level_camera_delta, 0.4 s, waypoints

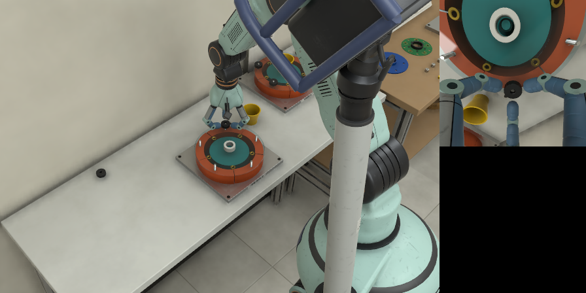R 24 1028 1079, 0 100 0, -88 0 48, 34, tips 0 -25 133, 22 13 132, -22 13 132. Base. Camera 1932, 0 72 69, 100 -1 0

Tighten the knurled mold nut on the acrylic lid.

R499500500500497500494t500505500i496498500m504498500 B500500500
